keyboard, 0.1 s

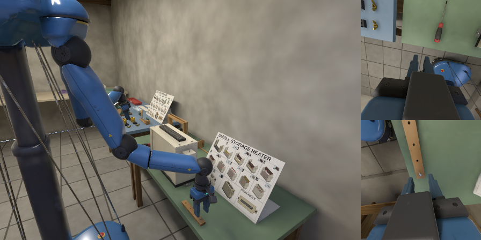R 95 644 658, 0 100 0, 86 0 52, 39. L -403 450 1382, 13 96 27, 50 17 -85, 17. Base. Camera 708, 0 32 95, 100 0 0

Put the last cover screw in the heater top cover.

R> f2 L> f2
